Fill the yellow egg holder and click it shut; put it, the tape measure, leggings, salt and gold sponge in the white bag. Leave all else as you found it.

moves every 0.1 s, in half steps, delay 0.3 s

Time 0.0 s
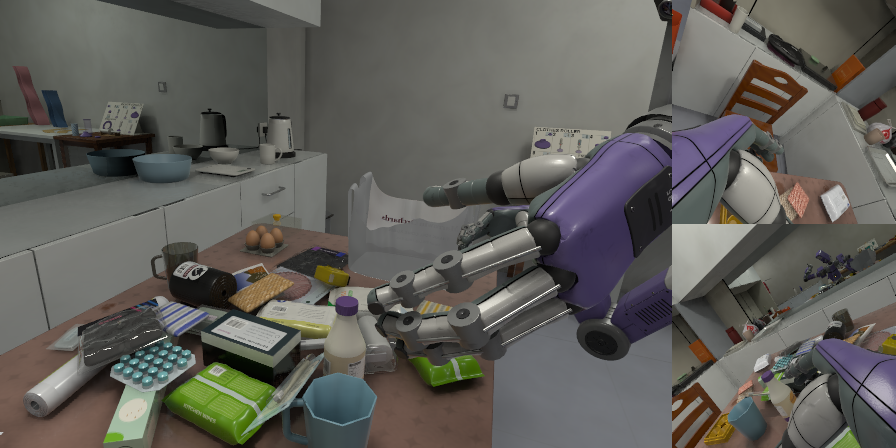C518 R570557417461538416408490538096t515488623i521606624m504606625r487607622e644610441 L512518316421537549539468586096t515512623i521394624m504394625r487393622e578528252

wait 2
L497500503496504498500
L493502510492508497500
L487504515486514497500
L482506519480518496500e476510509
L478508523476524495500e468514513
L473510527472528493500e464516514
L470514530468532494500e462516518
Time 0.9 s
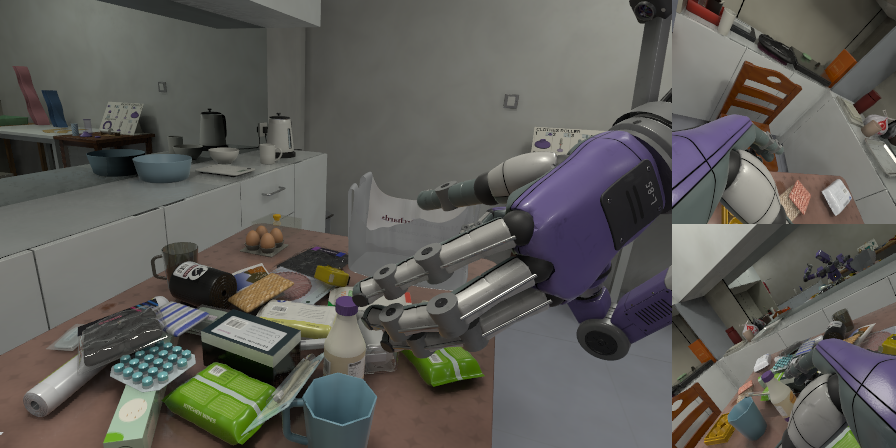C518 R570557417461538416408490538096t515488623i521606624m504606625r487607622e644610441 L510519318426543552544473586096t515512623i521394624m504394625r487393622e577528253

L468520530463536493500e461520520
L463526528462540491500e458528522
L461532528461542493500e456536526
L461540525459544494500e458540525
L458548519458546493500e462544527
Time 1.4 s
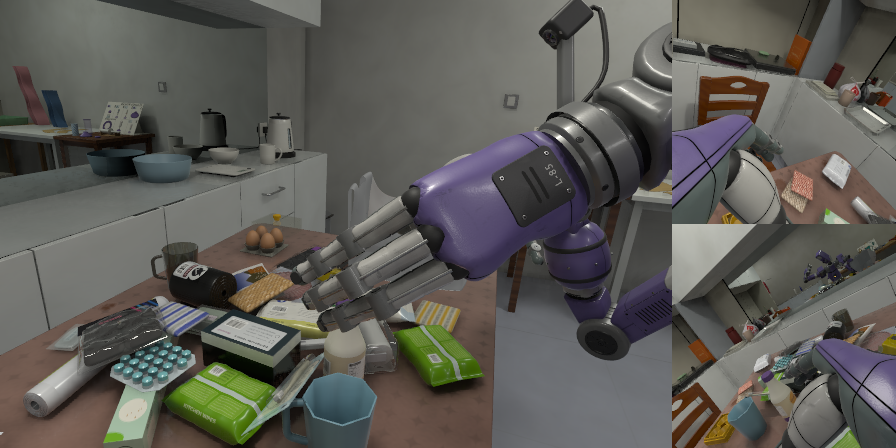C518 R570557417461538416408490538096t515488623i521606624m504606625r487607622e644610441 L503524325445563555566493575096t515512623i521394624m504394625r487393622e567532257

L458552514458546493500e466548528
Re499502501 L457562510459546494500e469554526
L459568503462546494500e478558523
L461574496462544494500e484560521
L464580490463542496500e486560523
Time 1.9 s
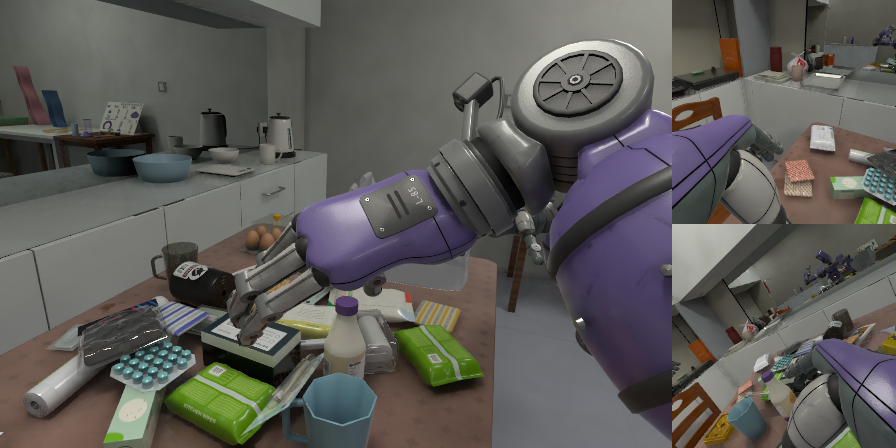C518 R570558417461538416408490538096t515488623i521606624m504606625r487607622e644610441 L494537330472585544591509541096t515512623i521394624m504394625r487393622e556543264

L469582487468540494500e494560520
L472584482469538493500e498556518
L478580479473536495500e501552518
L483578478476532495500e504550516
L485572478478528496500e507544513
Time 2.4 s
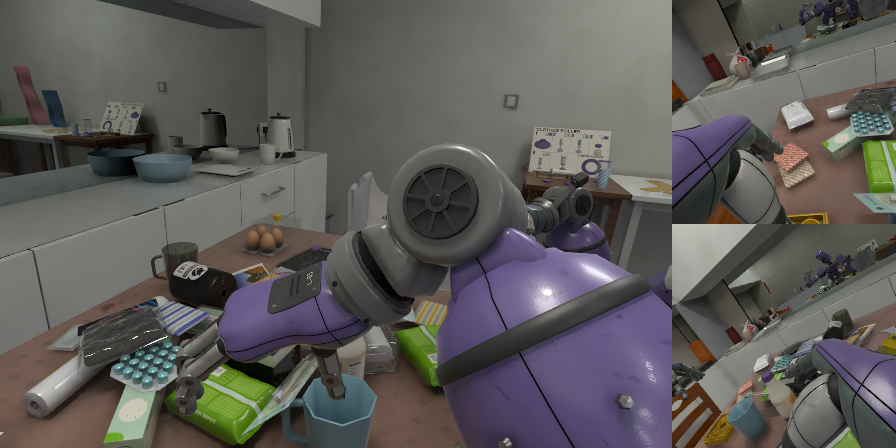C518 R570557417461538416408490538096t515488623i521606624m504606625r487607622e644610441 L485558327490597522600510500096t515512623i521394624m504394625r487393622e552558270

L491562481482524495500e507536510
L494552484486520497500e507528507
L496542487489514497500e507522505
L496526490493510498500e504514504
L500514494
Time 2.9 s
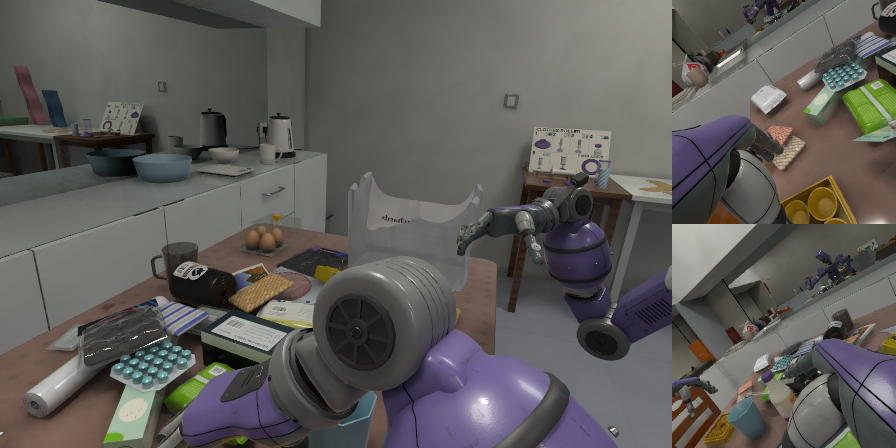C518 R570557417461538416408490538096t515488623i521606624m504606625r487607622e644610441 L481578321499600503596502471096t515512623i521394624m504394625r487393622e554572274

hold
L500500500
hold
hold
Li500499500
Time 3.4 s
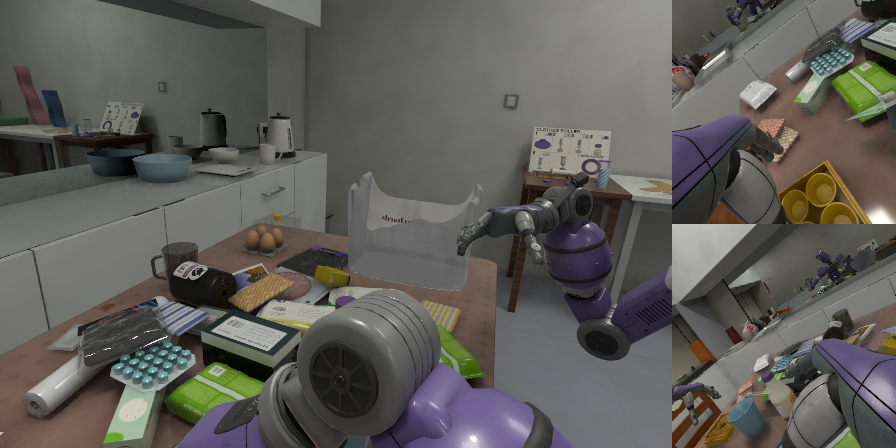C518 R570557417461538416408490538096t515488623i521606624m504606625r487607622e644610441 L481582319500600500594500466096t515512623i521394624m504394625r487393622e554574275

Lt500505498i500493497m500497498r500499500
Lt500513494i500487493m500489494r500493496
Lt501519489i500481488m500486491r500487492
Lt499518487i500482487m500481486r500485489
Lt498511490i500488489r500485488
Lt500505494i500494493m500491493
Lr500493495
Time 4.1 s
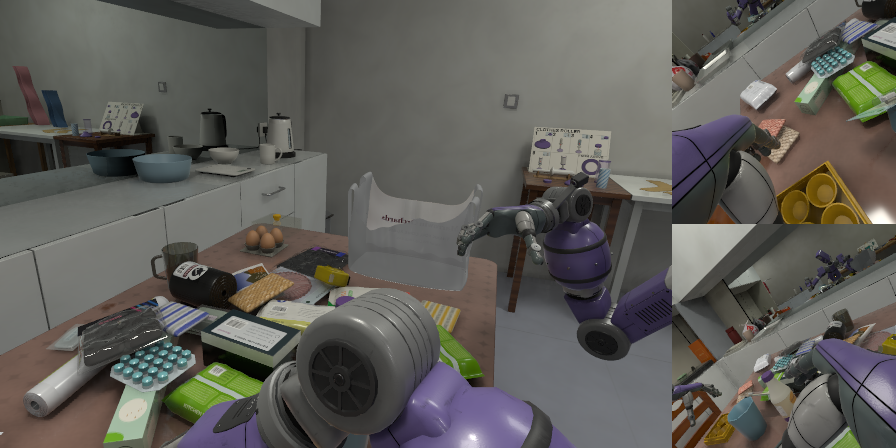C518 R570557417461538416408490538096t515488623i521606624m504606625r487607622e644610441 L481581319500600500594500467096t516525617i521382619m504384620r487386618e554574275

Lt501501498m500499499
L500514500t500496504i500505504m500505504r500504504
L497544500499498499500i500505504
L496570501i500504504m500505504
L496580501500498500500t500499500i500499500m500501500
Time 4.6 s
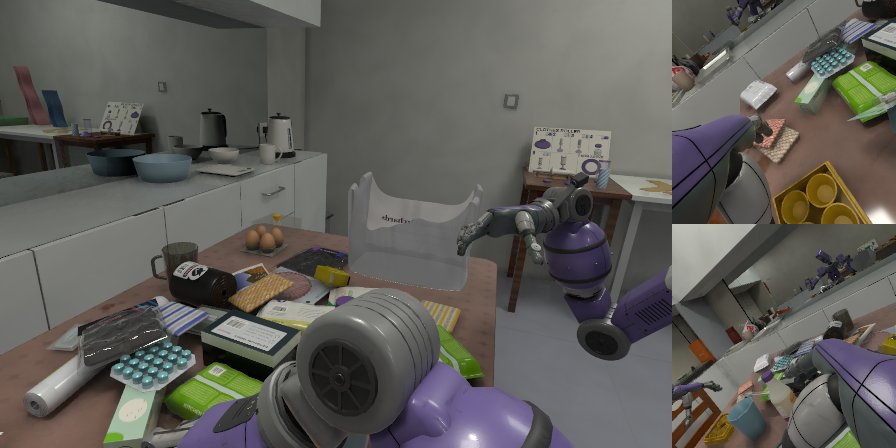C518 R570557417461538416408490538096t515488623i521606624m504606625r487607622e644610441 L481581319500600500594500467096t516536607i521371607m504370608r487370605e554574275

L497572500499498501500t500496501i500502501m500501500
L499562499t500499501i500501501m500500501
L500552500t500499501i500503502m500501501
L500546500t500496503i500504503m500502501
L500538500t500501500i501500500m501500500
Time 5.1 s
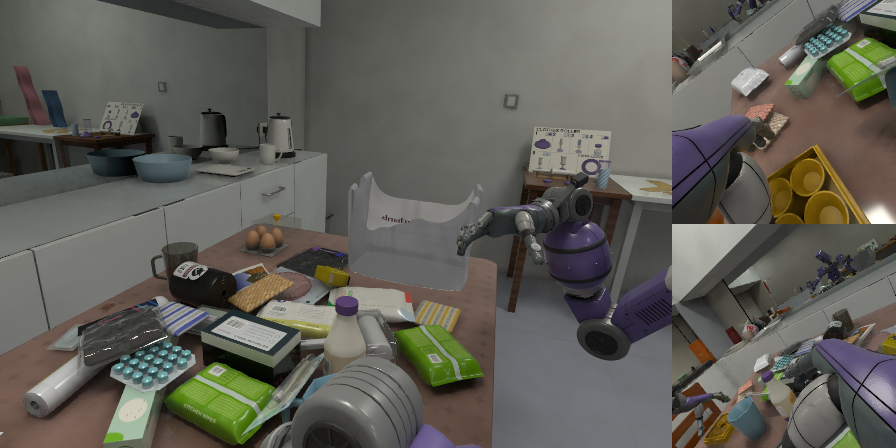C518 R570557417461538416408490538096t515488623i521606624m504606625r487607622e644610441 L480597319500600500595500468096t515531610i521375611m504375612r487375610e559582275

L500522500t500503499i500498499m500499500
Lt500503499m500499500
hold
L500500500t500495503i500505504m500505504r500505504
Lt500491505i500511507m500510507r500511508
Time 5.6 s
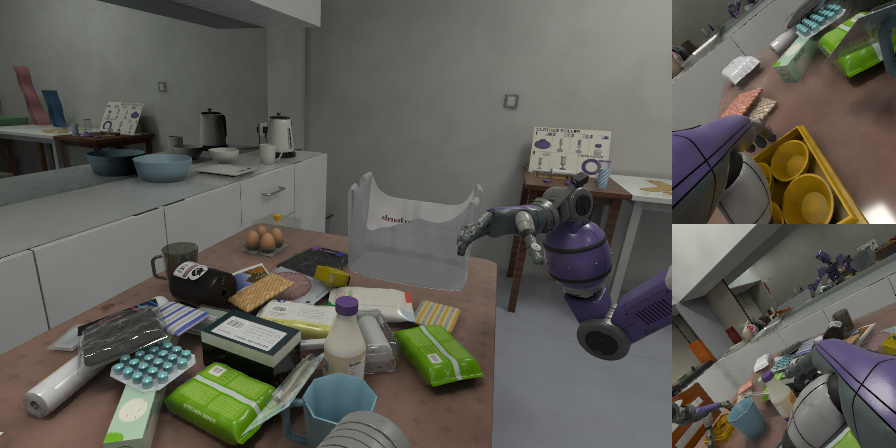C518 R570557417461538416408490538096t515488623i521606624m504606625r487607622e644610441 L480608319500600499595500468096t515531612i521377613m504376613r487375610e562587276

Lt500488507i500513509m500512509r500513509
Li500512508m500512508r500513507
Lt500497502i500500499m500506503r500506503
Lt500505497i500507503m500501500r500501500
Lt499500499i500509503m500501499
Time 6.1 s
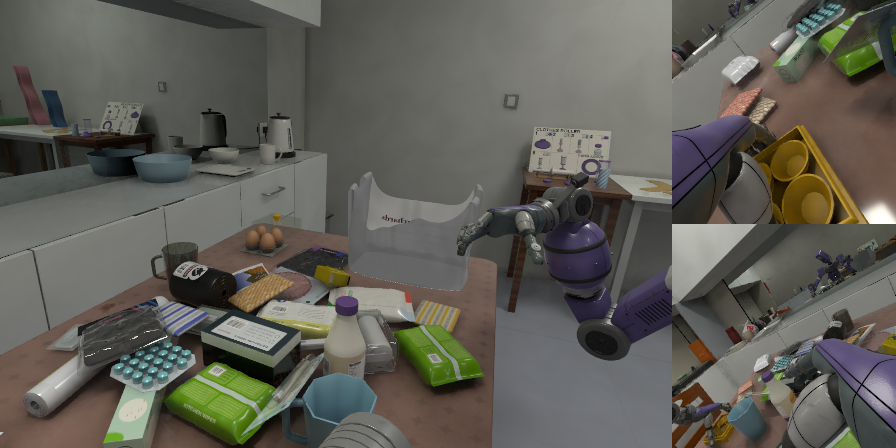C518 R570557417461538416408490538096t515488623i521606624m504606625r487607622e644610441 L480608319500600499595500468096t515522618i521385620m504386622r487387618e562587276

Lt499493502i500510504m500502500r500501500
Lt500488505m500504501
Lt500489504i500508503m500506502
Lt500488504i500511505
Lt500490503
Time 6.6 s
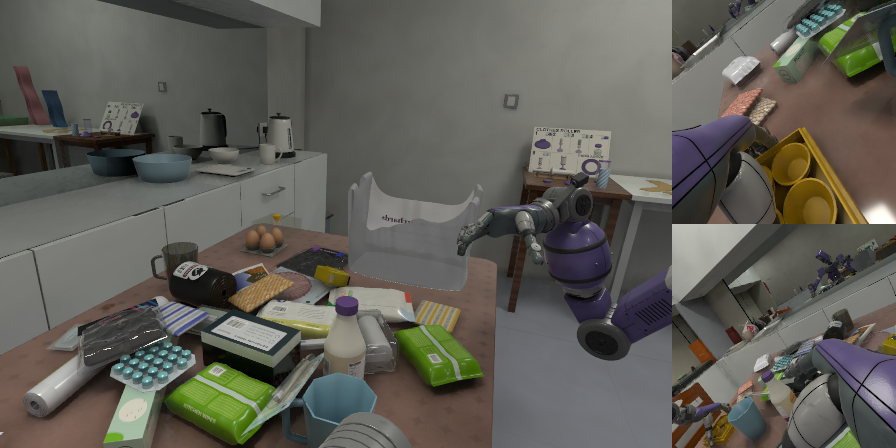C518 R570557417461538416408490538096t515488623i521606624m504606625r487607622e644610441 L480608319500600499595500468096t515522618i521389622m504390623r487390619e562587276

Li499513505
R500498500 L500500500
R500490500e519484521 L500492500e500492500
R500478500e535464535 L500480500e501478499
R501466499e538450536 L499466501501500501500t498491502r500502501e500462497
R501456499e534442531 L499454501e500452494
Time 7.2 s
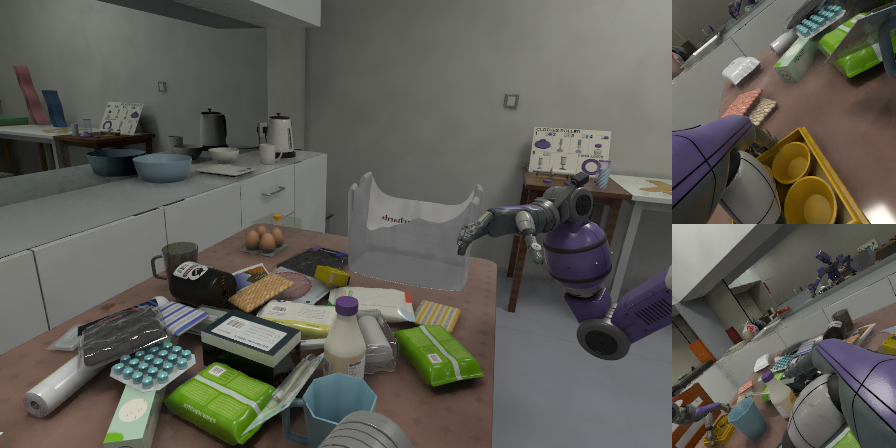C518 R570557417461538416408490538096t515488623i521606624m504606625r487607622e645609442 L480607319500600499595500468096t516521619i521387621m504390624r487389619e562586276

R500448500e527434532 L500446500e497448494
R501444501501500501500e523432531 L500442500e496446496
R500452500e519440521 L500452500t497491503r501502501e497452497
R500454500e516444515 L499454499e499454499
R500454500e515444513 L499452499e499454499
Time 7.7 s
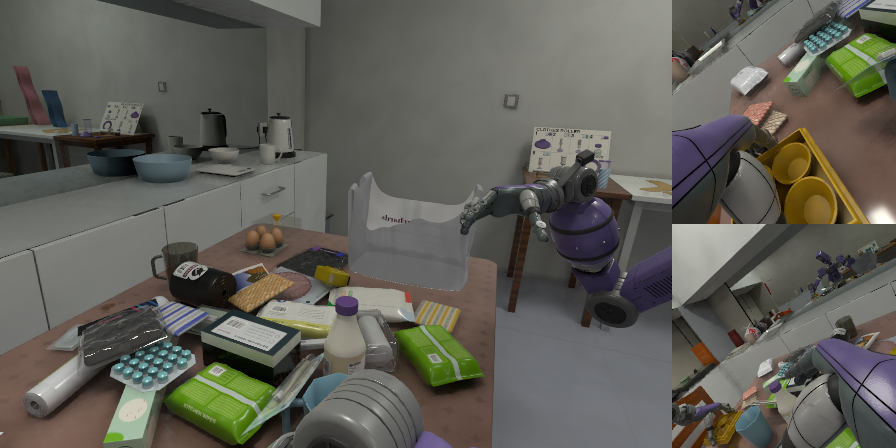C518 R570546416461538416408490538096t515488623i521606624m504606625r487607622e652596450 L480596319499600500595501468096t516521618i521388621m504390624r487390620e562577275

R500456500e514446512 L500454500e499454499
R500460500e514450509 L501460501i500512504r500503501e500458500
R500458500e514448509 L500456500e500456500
R501458501e514448509 L500458500e500456500
R500456500e514446509 L500454500e500454500
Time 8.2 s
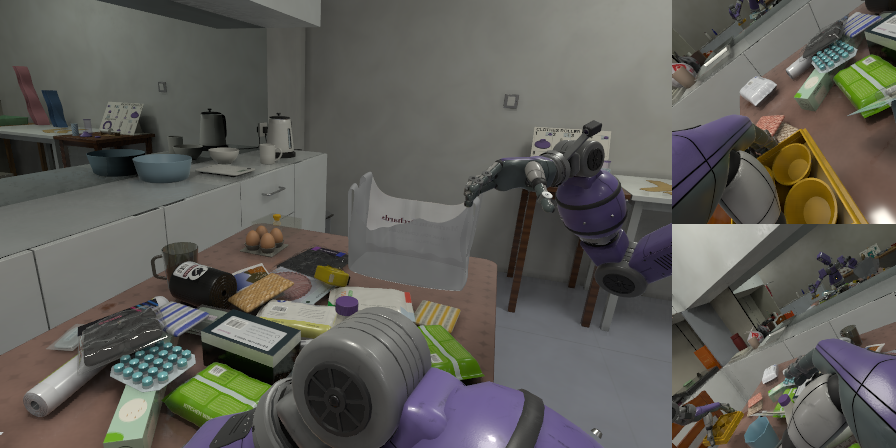C518 R570532416461538416408489538096t515488623i521606624m504606625r487607622e656578455 L480583319499600500595501468096t515522618i521388622m504391624r488390620e562562274

R500456500e512446508 L500456500e500454500
R500454500e514442509 L500452500e501452499
R500456500e517444506 L500456500e501454499
R500456500e517442506 L500456500t499489503i499510504m501504501e503452500
R500458500e520442504 L500460500e503454500
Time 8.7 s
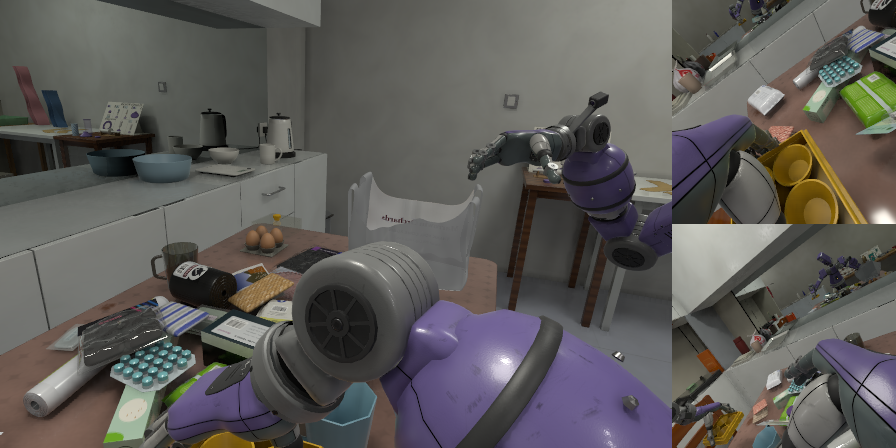C518 R570521416461538416408489538096t515488623i521606624m504606625r487607622e660564458 L480571319499600500595500468096t515522618i522389622m504391624r488391620e562550274

R500468500e524444502 L500468500e506456500
R499480501e527454500 L500480500e506464500
R499492501499500499500e520470504 L501492499499500499500
R499500501e510488505
R500502500 L501500501
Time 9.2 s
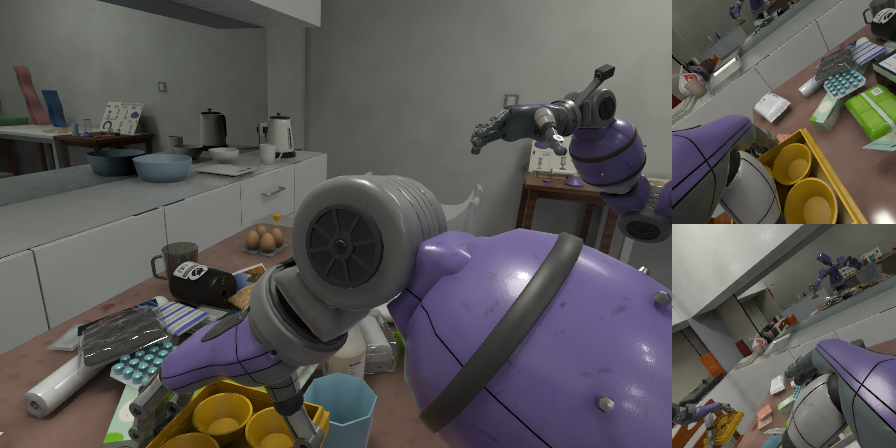C518 R570512416461538416408489538096t515488623i521606624m504606625r487607622e665549459 L480562319499600500595501468096t515521619i521388622m504391624r488391620e563539274

hold
L500496500
hold
R500496500
R500492497494500500500e500496503
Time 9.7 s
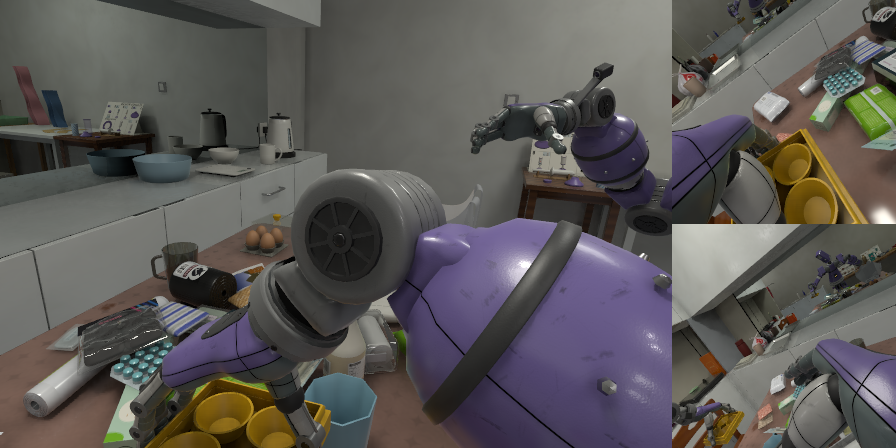C518 R570512417461538416408490538096t515488623i521606624m504606625r487607622e666548459 L480563319500600499595500468096t515521619i521388622m504391624r488391620e563538274

R499486490487500498500e501492507
R499480484479498498500e501488510
R499472479471498495500e501484513
R500466476461496493500e502478514
R500460473452496490500e503474519
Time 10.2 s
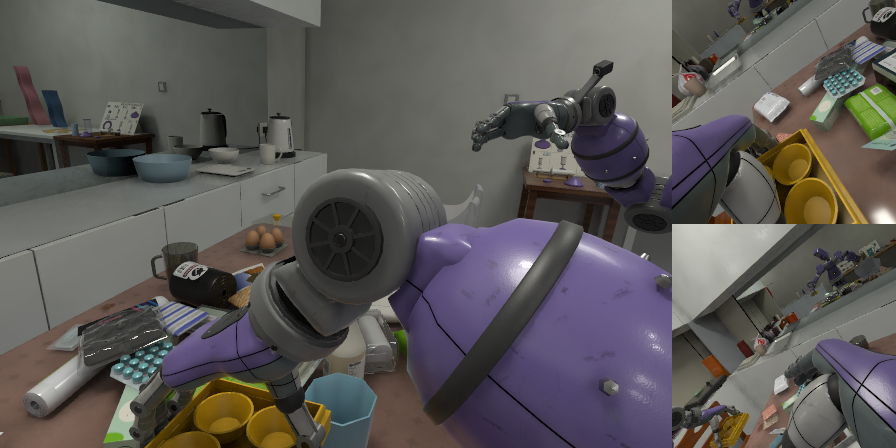C518 R570509415462531413408494538096t515488623i521606624m504606625r487607622e666546460 L480563319500600499595500468096t515521619i521388622m504391624r488391620e563538274

R500458476445496485500e505470520 Lt499489503r499503501
R499452479437494482500e506466521
R501450483430494477500e509462522
R500452492423494473500e512460522
R499454501419492468500e513458520
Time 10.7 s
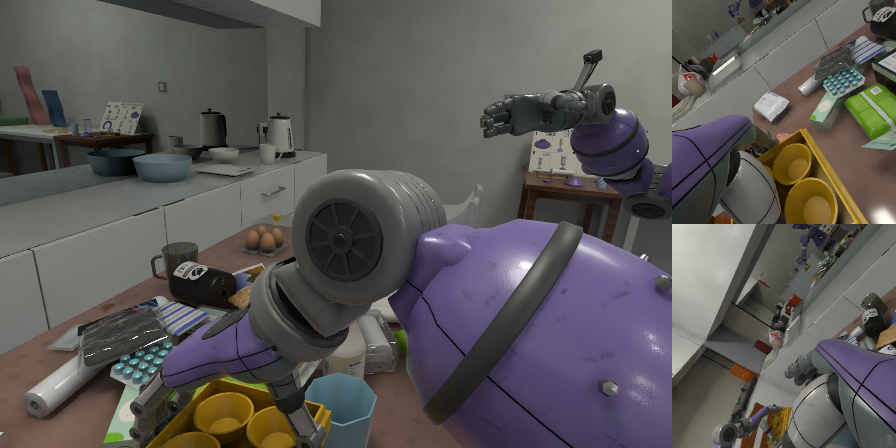C518 R570497408467494406407522531096t515488623i521606624m504606625r487607622e667539465 L480562319500600500595500468096t516521619i521388622m504390624r487391620e563538274

R495458513412492464500e515456519
R490462525408494459500e518454519
R489468538401496458500e522454518
R488476552400496459500e525454515
R489486565397496459500
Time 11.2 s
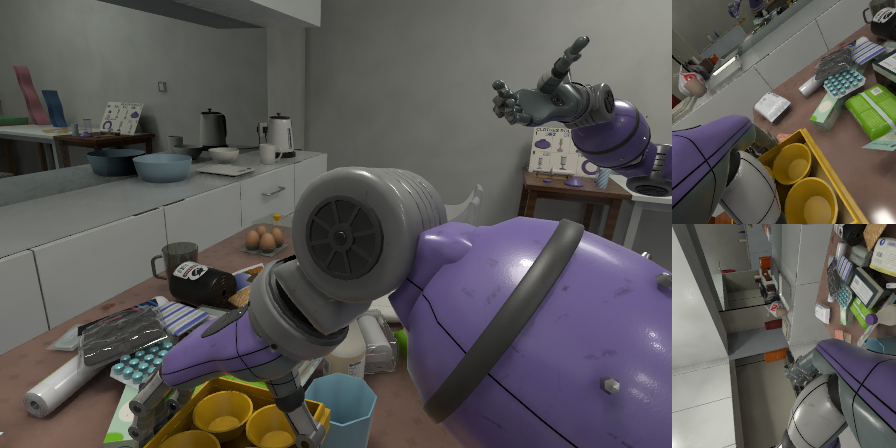C518 R569484410461440430420560493096t515488623i521606624m504606625r487607622e671528470 L480562319500600500595500468096t516521619i521388622m504390624r487391620e563538274

R490494577395498460500e531456510
R492502583395502466500e532456508
R496508590396504473500e532458506
R502518593400506477500e532462503
R507522594404506485500e534466501
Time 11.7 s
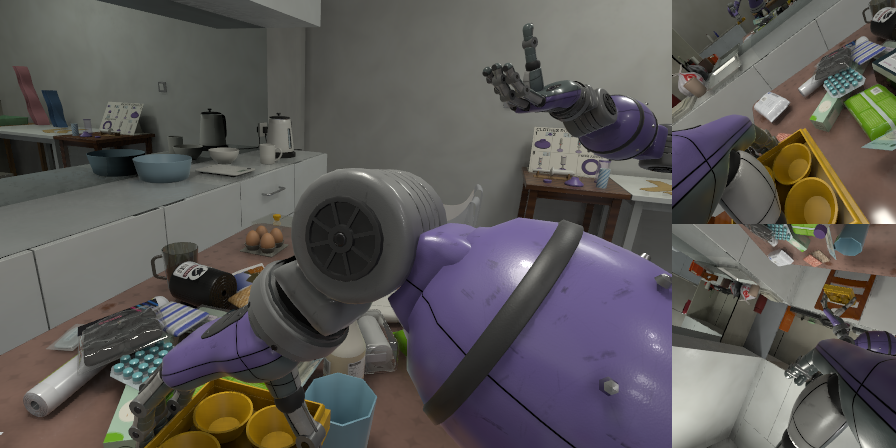C518 R565479430436423498442549435096t515488623i521606624m504606625r487607622e678517474 L480562319500600500595500468096t516521619i521388622m504390624r487391620e563538274

R515524593407508490500e531472498 Lt497489503i499510504r501504501
R519524586415510496500e531476498
R524528579424510500500e526478495
R525526572430512504500e527482497
R526522563440512506500e520486495
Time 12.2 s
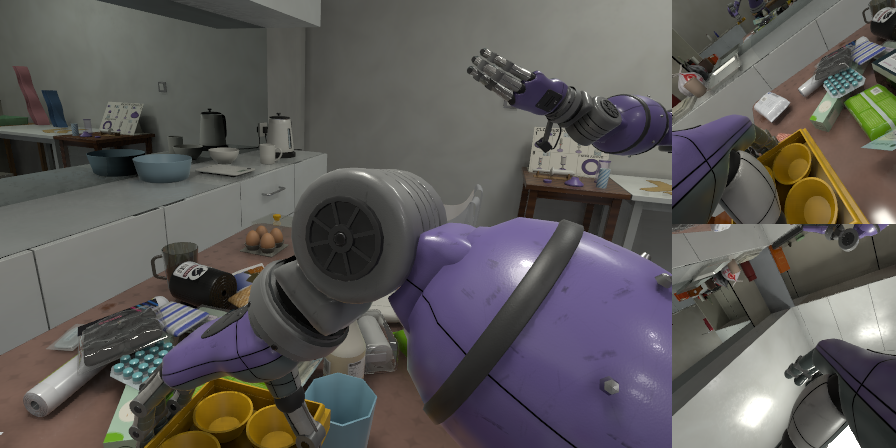C518 R567486457429457556441491420096t515488623i521606624m504606625r487607622e686509474 L480562319500600500595500468096t516521619i521388622m504390624r488391620e563538274

R525520553452510506500e520488495
R521516541463508507500e516492496
R517512530471508507500e509494498
R512508519483506505500
R505504509493502501500
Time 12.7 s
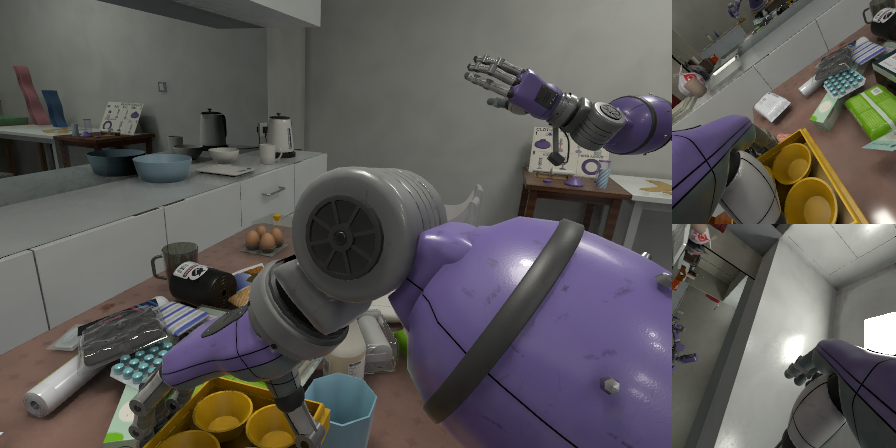C518 R573493473436489576436452440096t515488623i521606624m504606625r487607622e692505473 L480562319500600500595500468096t516521619i521388622m504390624r488391620e563538274

R501502504497500500500
hold
R500500500
hold
hold
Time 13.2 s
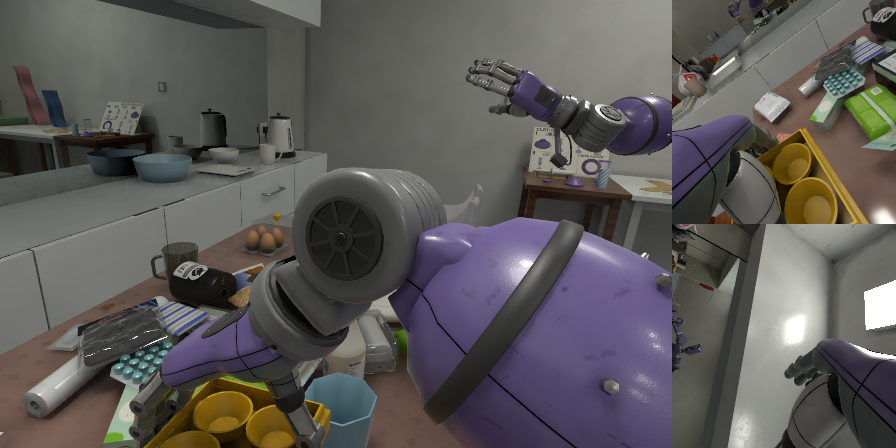C518 R575495476438494579436445446096t515488623i521606624m504606625r487607622e693504472 L480562319500600500595500468096t516521619i521388622m504390624r488391620e563538274

Re499512499
Re500522497
hold
Re500522497
Re499530496
Re497532494
Re499524496
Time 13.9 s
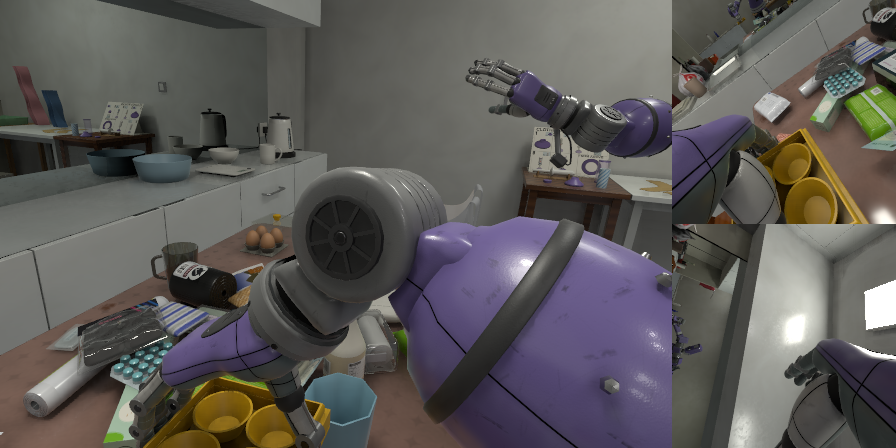C518 R575495476438494579436445446096t515488623i521606624m504606625r487607622e693508472 L480562319500600500595500468096t516521619i521388622m504390624r488391620e563538274

Re497528494
hold
hold
hold
hold
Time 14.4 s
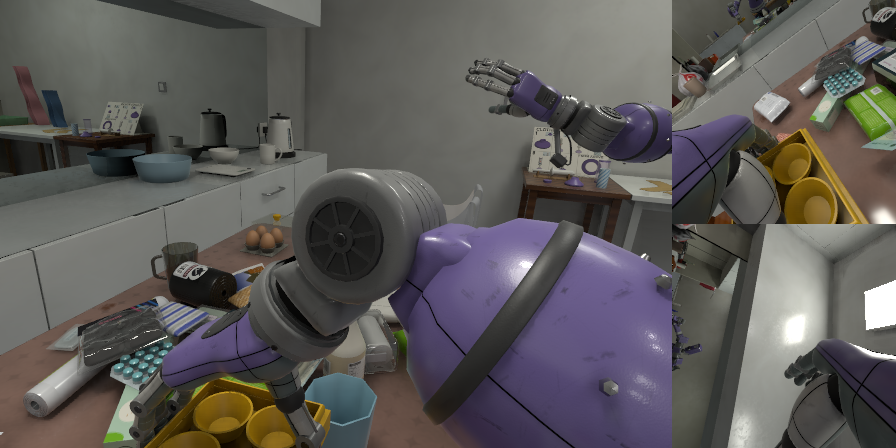C518 R575495476438494579436445446096t515488623i521606624m504606625r487607622e693515471 L480562319500600500595500468096t516521619i521388622m504390624r488391620e563538274

R501502499499500499500 L504496504
R510512499489500488500 L520474528503504503500
R520522498481498477500 L537450553504510507500
R527528497477498472500 L550436569505512509500
R527530497476496471500 L551438570505512509500
R524530497474496472500 L554446573505512506500
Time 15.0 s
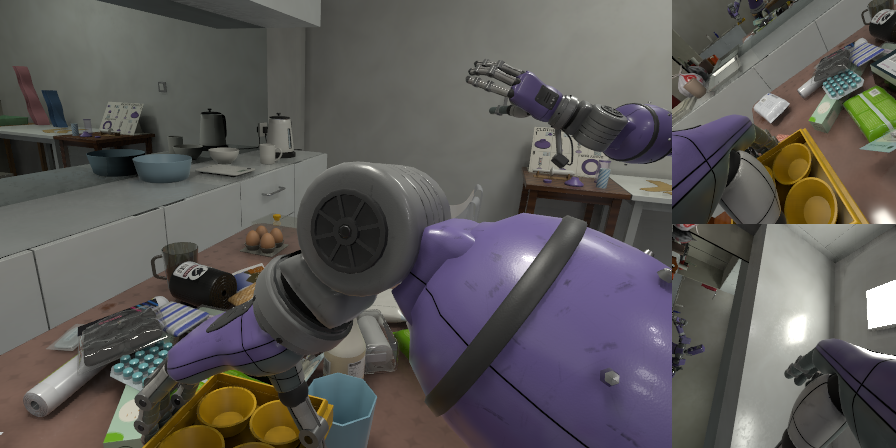C518 R575496476438498579434446447096t515488623i521606624m504606625r487607622e694514471 L481561321499600500594501467096t515521619i521388622m504390624r488391620e563538274

R523530498474498472500 L553456576505514506500
R523532498476498471500 L556464579507514507500t497488503i500510504m500505500r500504501
R523530498477496472500 L558470580507512507500
R524530500474496472500 L559474582505512509500
R524530500474498472500 L560480583504512507500
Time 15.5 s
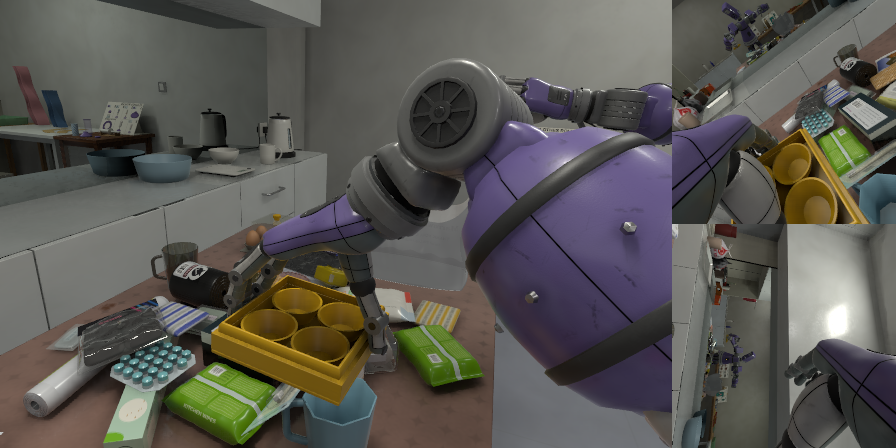C518 R582505475440531574422454457096t515488623i521606624m504606625r487607622e702504469 L495546341492600505590510457096t515521619i521388622m504390624r488391620e561538277

R523532498474498472500 L560484583505512506500
R521532499474496472500 L559486585507514507500
R521532499474496472500 L559486585505514509500
R523532498474496472500 L560486583505512509500
R523532498473498471500 L563486586507512507500
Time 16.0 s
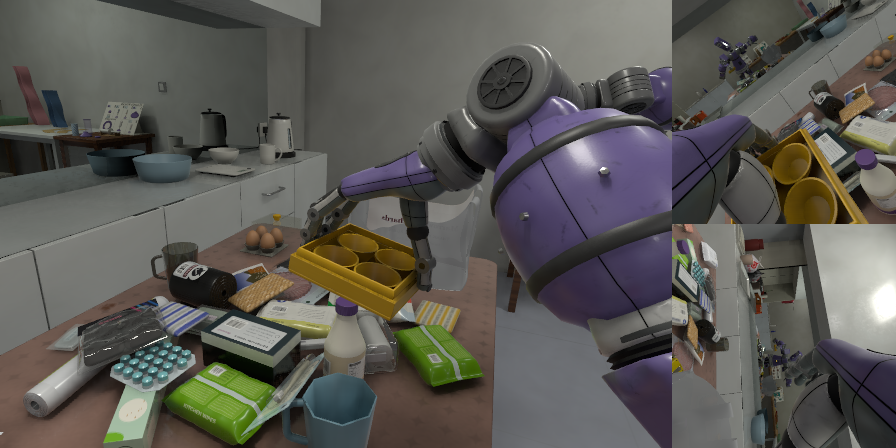C518 R588514474450560563413467463096t515488623i521606624m504606625r487607622e706499467 L510539362485598511584518448096t515521619i521388621m504390624r488390620e557541287

R521532499476498471500 L562488585507512507500
R520534498476496471500 L559488585505514506500
R518532499476496474500 L559488585505514506500
R513520499484498482500 L562486585505512509500
L558488577505512509500
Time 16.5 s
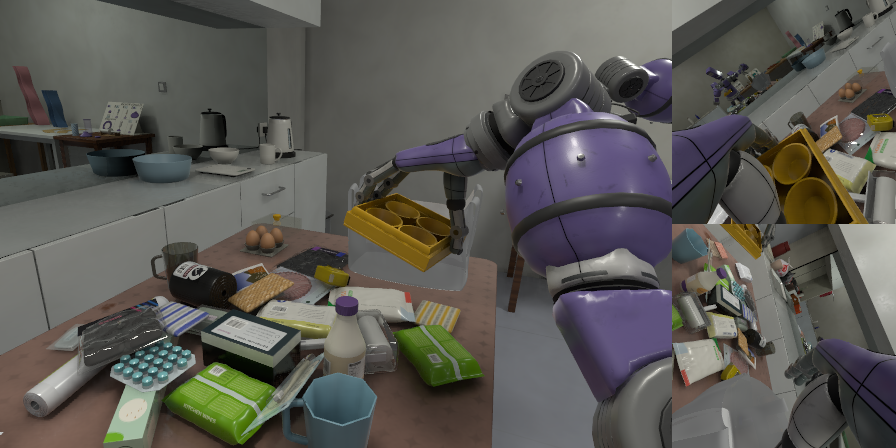C518 R595524473469584544407484466096t515488623i521606624m504606625r487607622e704500468 L527536387479596518575528440096t515521619i521388621m504390624r488390620e553546308

L538492550
L515498519
hold
hold
hold
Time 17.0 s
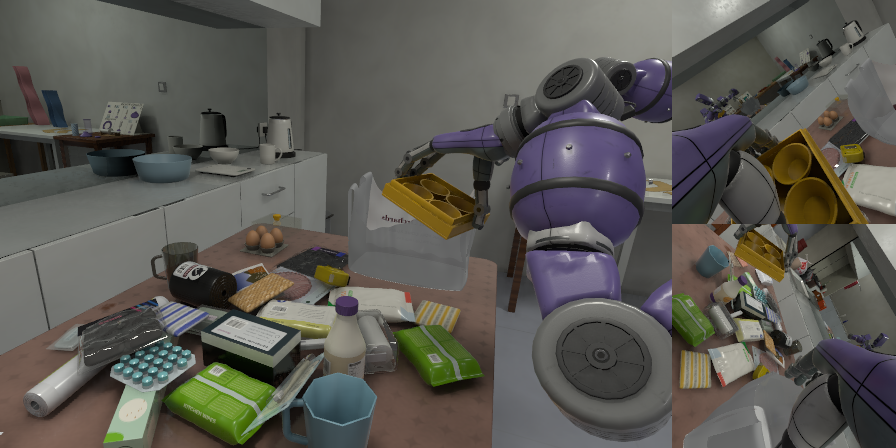C518 R598528473478591535406491466096t515488623i521606624m504606625r487607622e703501469 L539533405475594524567534434096t515521619i521388621m504390624r488390620e553546323

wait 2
B500499501
B500497501
B500496502
Lt499489503i499510504m501506501r499505502 B500495503
B500494504
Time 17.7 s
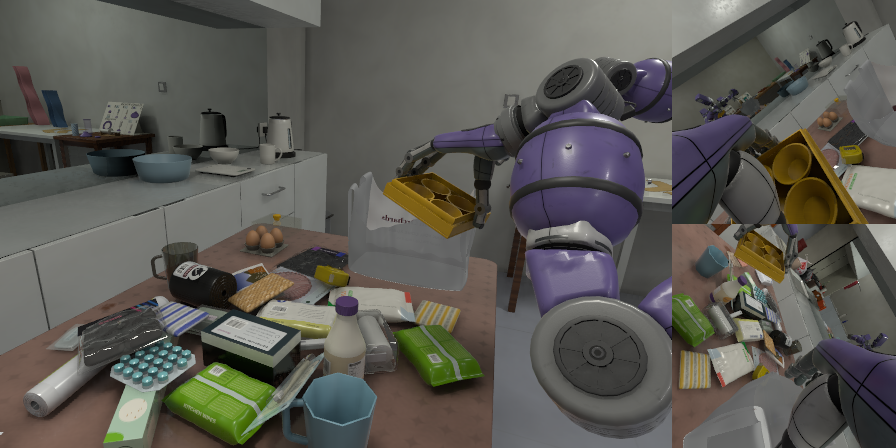C518 R598528473478591536406491466096t515488623i521606624m504606625r487607622e703501469 L539533405476594524567534434096t515521619i521388621m504390624r488390620e553547323

B500492504
Lr500506502 B499491505
B499489506
B500488507
Lt497488503 B500487507
